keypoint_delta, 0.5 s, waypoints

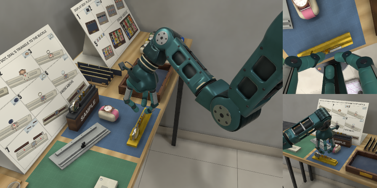R 5 580 655, 0 100 1, 96 0 29, 22, tips 0 -20 152, 16 9 152, -16 10 152. Base. Camera 665, 0 63 78, 100 0 0

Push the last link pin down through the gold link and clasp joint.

R527433513464499488538499510t500482500i517510500m483510500
